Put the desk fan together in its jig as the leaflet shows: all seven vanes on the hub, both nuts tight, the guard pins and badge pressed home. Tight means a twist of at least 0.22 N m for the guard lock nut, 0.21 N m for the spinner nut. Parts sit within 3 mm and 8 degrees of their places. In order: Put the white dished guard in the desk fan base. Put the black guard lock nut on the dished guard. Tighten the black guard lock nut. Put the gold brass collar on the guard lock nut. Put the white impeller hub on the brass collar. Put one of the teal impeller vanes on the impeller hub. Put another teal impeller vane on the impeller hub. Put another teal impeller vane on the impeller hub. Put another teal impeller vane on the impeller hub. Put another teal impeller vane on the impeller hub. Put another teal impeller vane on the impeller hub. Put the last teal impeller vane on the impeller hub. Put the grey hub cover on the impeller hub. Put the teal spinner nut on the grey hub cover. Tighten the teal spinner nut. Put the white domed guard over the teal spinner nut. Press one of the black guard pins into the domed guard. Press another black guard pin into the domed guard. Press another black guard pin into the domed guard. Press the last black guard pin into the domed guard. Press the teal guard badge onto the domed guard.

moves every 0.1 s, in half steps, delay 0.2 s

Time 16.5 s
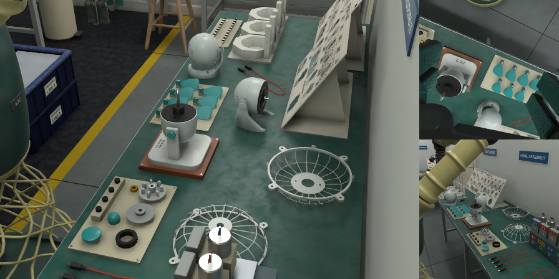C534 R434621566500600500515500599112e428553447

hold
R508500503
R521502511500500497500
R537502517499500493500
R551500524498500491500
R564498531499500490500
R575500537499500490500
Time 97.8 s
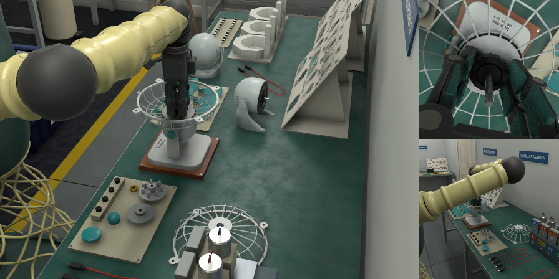C534 R479670536500600500509500600043e443592423

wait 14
R499500501500512500500
R500500500500542500500
R500500500500566500500
R499500501500574500500
R499500501500576500500
R499500501501578501500
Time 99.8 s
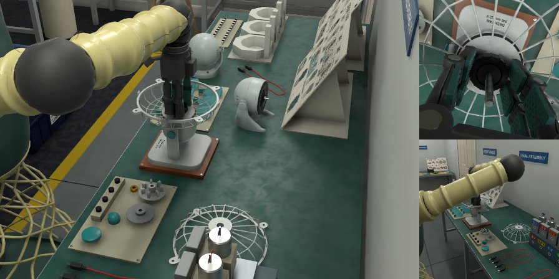C534 R479670536500600500536500593043e442590424

R500500500501570501500
R500500500500548500500
R501498501500532500500
R501498501501526501500
R501498501501526501500
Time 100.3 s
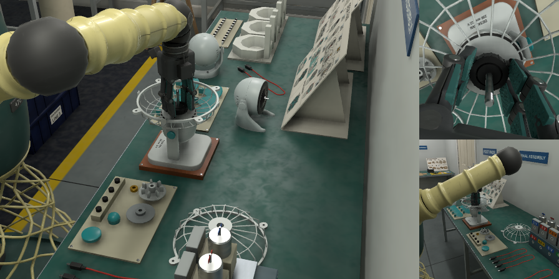C534 R479670536500600500586500552043e440582427

R499498501500524500500
R499498501500524500500
R499498501500526500500
R500498500500526500500
R500498500500532500500
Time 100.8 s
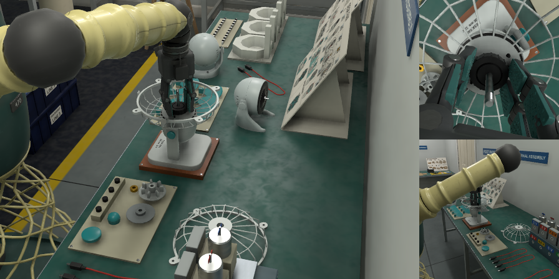C534 R479670536500600500595500532043e439580427

R500498500500552500500
R500498500500568500500
R500498500500574500500
R499498501500576500500
R499498501500576500500
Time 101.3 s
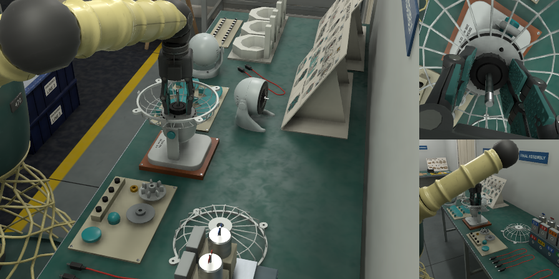C534 R479670536500600500598500482043e436573431

R499498501500576500500
R499498501500576500500
R499498501500576500500
R499498501500576500500
R500498500500574500500
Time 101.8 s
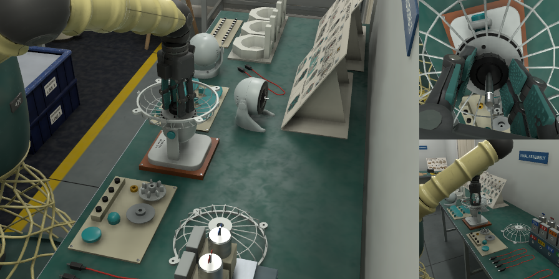C534 R479670536500600500567500426043e433566435

R500500500500490500500
hold
hold
hold
hold
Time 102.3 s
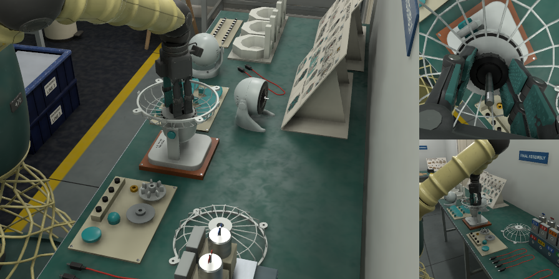C534 R479670536501600500547500412043e432562437

R500500500500500500523
hold
hold
hold
hold
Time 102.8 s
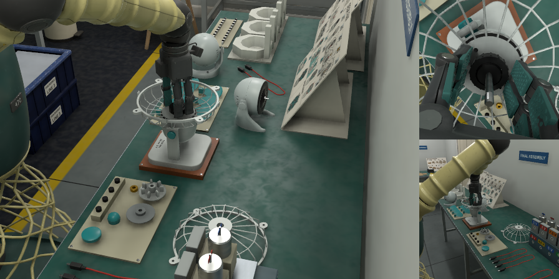C534 R479670536501600500547500412066e432562437

hold
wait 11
R500500500500488500500
R500500500500464500500
R500500500500446500500
R499500501500440500500
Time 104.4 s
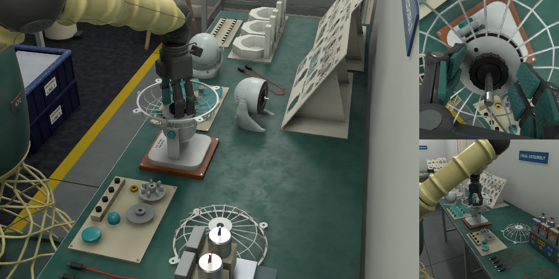C534 R479670536501600500550500413066e432563437

R499500501500440500500
R499500501500440500500
R500500500500440500500
R501500501500440500500
R501500501500440500500
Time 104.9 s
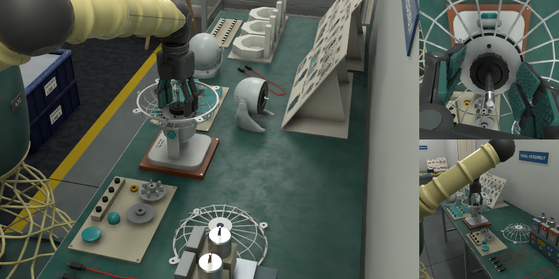C534 R479670536501600500588500453066e435570432

R500500500500452500500
R499500499500476500500
hold
hold
hold
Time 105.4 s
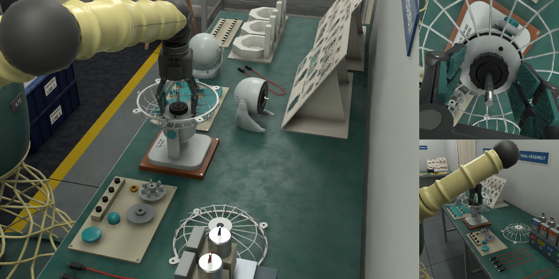C534 R479670536500600501600500497066e437576429

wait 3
R501500501500500500460
R501500501500500500460
R499500501500500500460
hold
hold
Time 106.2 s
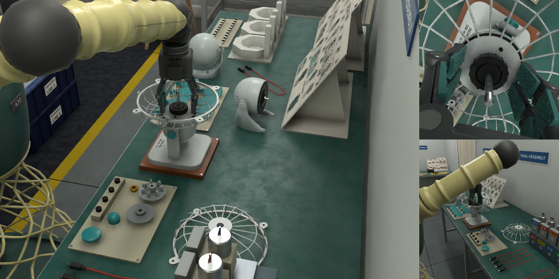C534 R479670536500600501600500496066e437576429

R500500500500500500460
R500500500500500500490
R500500500500500500490
R500500500500500500490
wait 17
R500500500500504500500
R500500500500514500500
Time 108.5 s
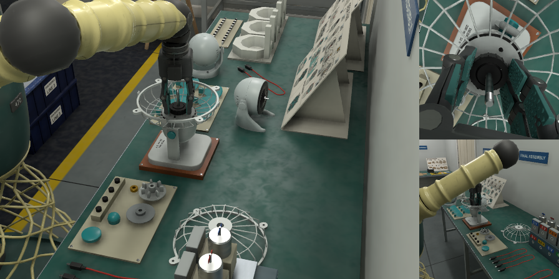C534 R479670536501600501600499496043e437576429

R500500500500520500500
R500500500500520500500
R500500500500520500500
R500500500500522500500
R500500500500522500500
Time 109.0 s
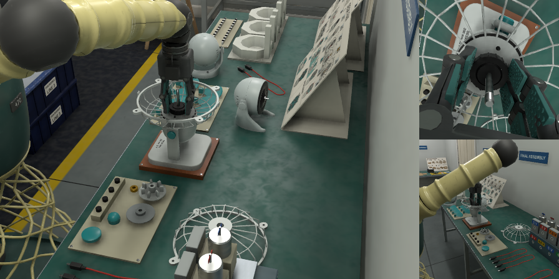C534 R479670536501600501598499480043e437574430

R500500500500522500500
R500500500500520500500
R499500501500520500500
R499500501500522500500
R499500501500522500500
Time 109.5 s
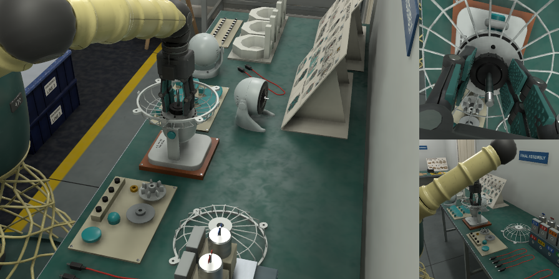C534 R479670536501600501593499463043e436572431

R499500501500520500500
R500500500500520500500
R500500500500522500500
R500500500500522500500
R500500500500520500500
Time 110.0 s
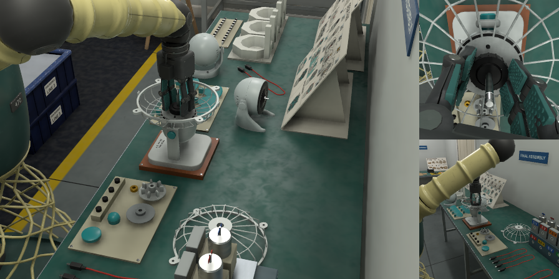C534 R479670536501600500582499443043e435569433

R500500500500520500500
R500500500500522500500
R500500500500522500500
R500500500500520500500
R500500500500520500500
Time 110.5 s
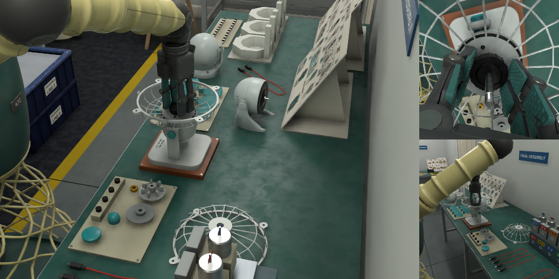C534 R479670536501600500569499427043e434566435

R500500500501522501500
R500500500501522501500
R500500500500516500500
R500500500500508500500
hold
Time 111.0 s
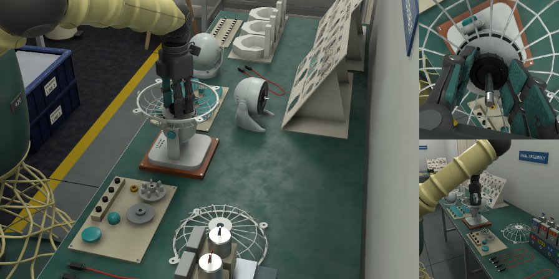C534 R479670536501600500554499416043e433564437

hold
R500500500500500500523
hold
hold
hold
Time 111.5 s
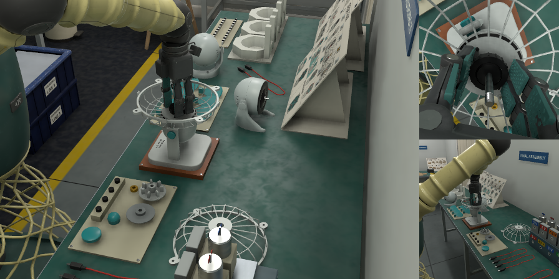C534 R479670536501600500553499415055e432563437

hold
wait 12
R500500500500490500500
R499500501500468500500
R499500501500452500500
R500500500500448500500
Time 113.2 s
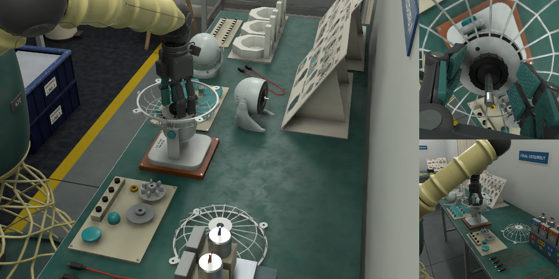C534 R479670536501600500558499419066e433564436

R500500500500448500500
R500500500500448500500
R500500500500448500500
R500500500500450500500
R500500500500450500500
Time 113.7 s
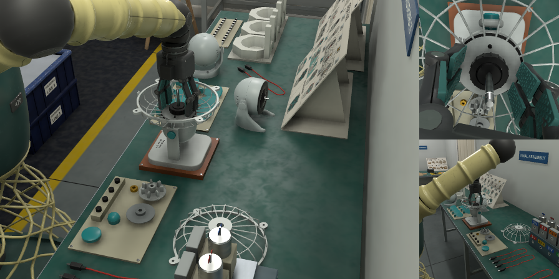C534 R479670536501600501592499461066e436572431

R500498500500448500500
R500500500500448500500
R501500501500448500500
R499500501500448500500
R499500501500448500500
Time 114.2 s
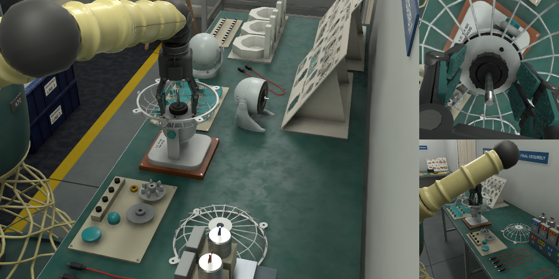C534 R479670536501600501600499505066e437577428

R499500501500448500500
R500502500500448500500
R500500500500448500500
R500498500500448500500
R500500500500450500500
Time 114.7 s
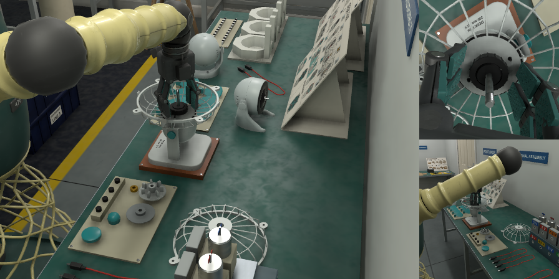C534 R479670536500600501582499557066e440584425

R500500500500450500500
R500500500499448499500
R499500501500458500500
R500500503500480500500
hold
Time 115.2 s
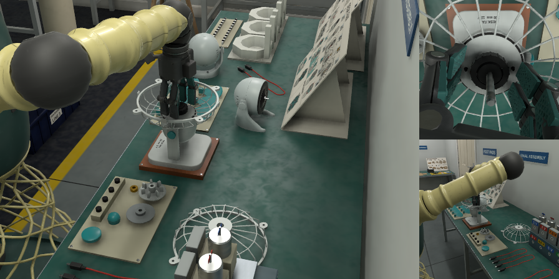C534 R479670536500600501550499587066e441588424

R499500501500500500500
hold
hold
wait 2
R499500501500500500460
R499500501500500500460
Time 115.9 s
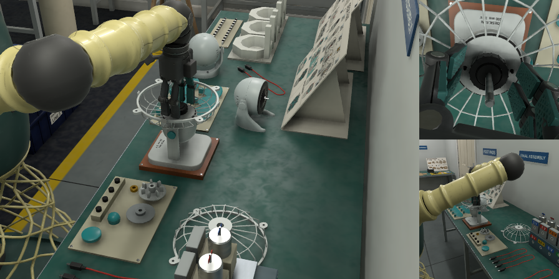C534 R479670536500600501545499589066e441589424

R500500500500500500460
R501500501500500500460
R500500500500500500490
R500500500500500500490
R500500500500500500490
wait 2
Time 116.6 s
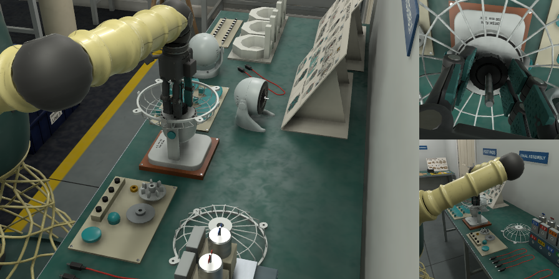C534 R479670536500600501545499589044e441589424

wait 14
R501500501500514500500
R501500501500542500500
R500500503500564500500
R499500501500572500500
R499500501500572500500
R499500501500572500500
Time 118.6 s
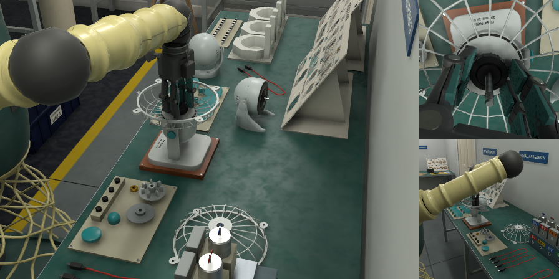C534 R479670536500600501573499568043e440584425

R500500500500574500500
R500500500500574500500
R500500500500572500500
R500500500500570500500
R500500500500572500500
